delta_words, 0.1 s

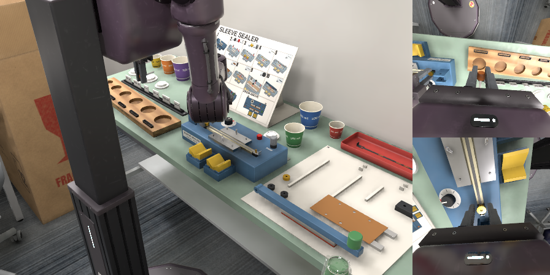R -37 696 1245, 1 100 0, -83 0 -56, 29. L -257 574 1349, 0 100 -1, -64 0 77, 17. Base. Camera 779, -3 52 85, 100 6 0

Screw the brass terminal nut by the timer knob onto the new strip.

R right 2 away 1 ccw 23 L right 0 close 17 B500500500
